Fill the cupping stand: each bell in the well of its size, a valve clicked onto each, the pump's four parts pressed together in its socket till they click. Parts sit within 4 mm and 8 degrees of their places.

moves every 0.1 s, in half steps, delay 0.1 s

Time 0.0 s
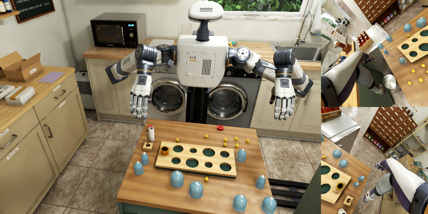C534 R485631443500600500482500402096t515488623i521606624m504606625r487607622l472604602e442626520 L625642455500600500518500598096t515512623i521394624m504394625r487393622l472396602e683647513

hold
R500496500 L500496500
R500484500e500484500 L500484500e500484500
R500468500e500468500 L500470500e502468501
R500454500e500456500 L500454500e498458499
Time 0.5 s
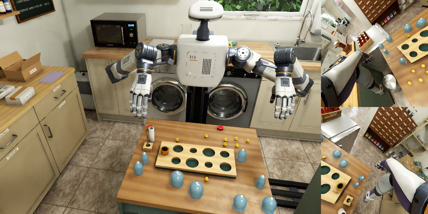C534 R485627443500600500482500402096t515488623i521606624m504606625r487607622l472604602e442623520 L625639455500600500518500598096t515512623i521394624m504394625r487393622l472396602e683643513

R500446503e501450498 L499446502e495454493
R500446500e501450498 L500446500e498450496
R500454500e500454500 L500454500e500452500
R500456500e500456500 L500456500e500454500
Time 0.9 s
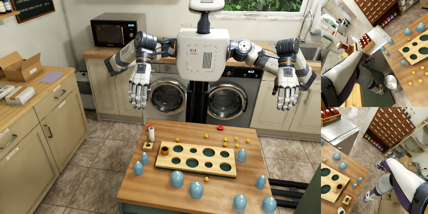C534 R485617443500600500482500402096t515488623i521606624m504606625r487607622l472604602e443613520 L625628455500600500518500598096t515512623i521394624m504394625r487393622l472396602e683633512

R500454500e500454500 L500454500e500454500
R500454500e500454500 L500454500e500454500
R500456500e500456500 L500456500e502456501
R500460500e499458502 L500460500e500458503
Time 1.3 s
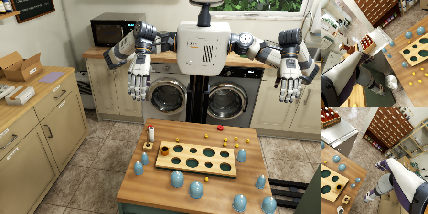C534 R485607443500600500482500402096t515488623i521606624m504606625r487607622l472604602e443603520 L624618455500600500518500598096t515512623i521394624m504394625r487393622l472396602e683624512

R500472500e497466503 L500472500e504464508
L500486500
R500498500
hold
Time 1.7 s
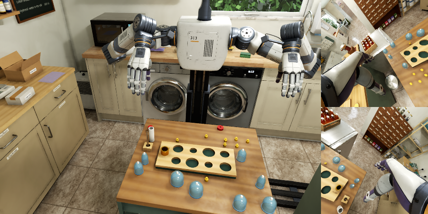C534 R485603444500600500482500402096t515488623i521606624m504606625r487607622l472604602e442599520 L625615455500600500518500598096t515512623i521394624m504394625r487393622l472396602e683619513

hold
hold
hold
Lr500501500
L500500500i501500500m501500500r500518501l500505503
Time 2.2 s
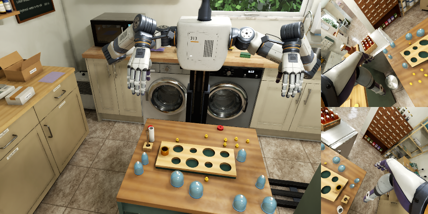C534 R485603443500600500482500402096t515488623i521606624m504606625r487607622l472604602e442599520 L625615455500600500518500598096t515512623i521394624m504394625r487393622l472396602e683619513

Li502500500r501547490l503533506
Li502500500m502500500r502562461l507560489
Lr502543450l507556460
R500500500 Lr501516458l502528455
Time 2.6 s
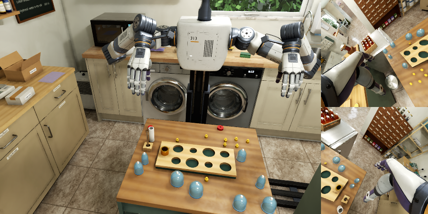C534 R485603443500600500482500402096t515488623i521606624m504606625r487607622l472604602e442599520 L625615455500600500518500598096t515512623i523395624m506394625r489453597l477446601e683619513

Lr501502481l501505473
Ll501500492
R497500503 L498502499t500496501i500506501m500505500r500500498l501500495
R479498522 L487524494t500488501i500515501m500512500r500500499e506494508
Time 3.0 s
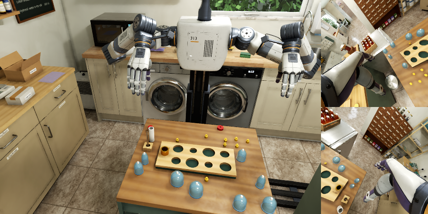C534 R485603443500600500482500402096t515488623i521606624m504606625r487607622l472604602e442599520 L625615455500600500518500598096t515512623i523395624m506394625r490460567l479462563e683619513

R456496544 L472550490t500488501i501514501m500512500e507498511
R436494564 L462576489t500487500i501511500m500512500
R430492575 L458592488500498500500t500488500i500511500m500512500
R431492580 L456602487t500488500i500509500m500512500
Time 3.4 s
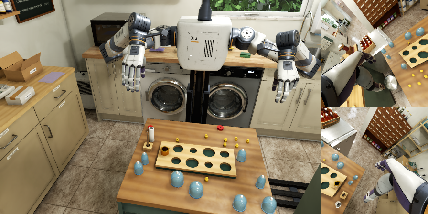C534 R476602453500600500482500402096t515488623i521606624m504606625r487607622l472604602e433600532 L619627453500600500518500598071t515497624i524412626m506409625r490460566l479461560e683623514

R435492581 L459606484i500503500m500503500r500500499
R440492582 L462604484t500498500i500502500m500503500r500500499
R441492586 L460604485497498500500t500493499i500505499m500505499e469562506
R443492591 L457604486t501480497i499512499m500512498r500500497l500499498e464564506
